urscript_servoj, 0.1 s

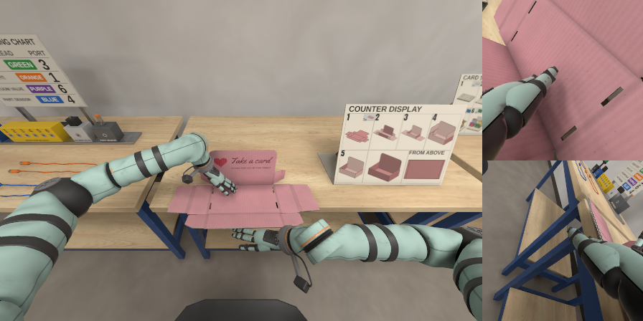R joints 47 56 -70 139 50 -62 49, 301 -54 853, 4 9 -100, 43 90 10, 24, tips 46 87 63, 22 121 82, 5 127 88. L joints 68 44 -59 93 106 -93 4, 484 110 888, -3 36 -93, -13 92 36, 25, tips 46 -87 63, 22 -121 81, 3 -130 84. Torso joints 245. Base. Head 0 37. Camera 138 0 1375, 72 0 -70, 0 -100 0
servoj([0.8215, 0.9754, -1.2160, 2.4229, 0.8697, -1.0778, 0.8571]) # right
rq_move(179) # right
set_thumb([0.046, 0.087, 0.063]) # right
set_index([0.022, 0.121, 0.082]) # right
set_middle([0.005, 0.127, 0.088]) # right
servoj([1.1887, 0.7608, -1.0309, 1.6316, 1.8571, -1.6206, 0.0760]) # left
rq_move(175) # left
set_thumb([0.046, -0.087, 0.063]) # left
set_index([0.022, -0.121, 0.081]) # left
set_middle([0.003, -0.130, 0.084]) # left
set_torso([0.245])
set_base([0.000, 0.000, 0.0000])
set_head([0.0016, 0.6489])

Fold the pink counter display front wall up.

servoj([0.9552, 0.9390, -1.1893, 2.4601, 1.0628, -1.3329, 1.0864]) # right
rq_move(175) # right
set_thumb([0.047, 0.087, 0.063]) # right
set_middle([0.002, 0.130, 0.085]) # right
servoj([1.2206, 0.7230, -1.0938, 1.5745, 1.8619, -1.6835, 0.1167]) # left
rq_move(223) # left
set_thumb([0.046, -0.088, 0.063]) # left
set_index([0.022, -0.120, 0.081]) # left
set_middle([0.000, -0.103, 0.105]) # left
set_torso([0.244])
set_base([0.000, 0.000, -0.0001])
